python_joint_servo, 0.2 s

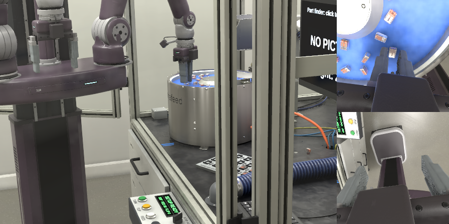R joints -19 2 2 122 0 54 19, 336 -93 402, 0 0 -100, 0 -100 0, 94. L joints 100 13 32 110 0 24 -74, 7 503 228, 0 0 -100, 43 -90 0, 19. Torso joints 780. Base. Camera 1789 -535 673, -85 46 -27, 48 88 -4
right.servo_j([-0.331, 0.039, 0.039, 2.123, 0.000, 0.942, 0.331])
right.gripper.move(0.094)
left.servo_j([1.738, 0.229, 0.563, 1.921, -0.005, 0.427, -1.287])
left.gripper.move(0.019)
torso.move(0.780)
base.move(0.000, 0.000, 0.000)

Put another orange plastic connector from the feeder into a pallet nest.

left.servo_j([1.738, 0.242, 0.570, 1.914, -0.005, 0.415, -1.294])
